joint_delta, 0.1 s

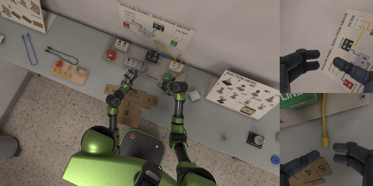R joints -20 21 90 35 -91 128, 557 21 45, -5 1 -100, -17 -99 0, 23, tips 0 -20 130, 12 19 130, -12 19 130. L joints 20 -17 135 52 -51 -35, 534 250 323, 84 -16 51, 46 -29 -84, 23, tips 0 20 130, 12 -20 131, -12 -19 131. Torso joints 639. Base. Camera 170 72 1438, 21 8 -97, 38 -92 0

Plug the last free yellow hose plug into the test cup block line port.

R500499486498514496499t500500500i500501500m500500500 L500500500500500500501t500501500i500500500m500500500 B500500500
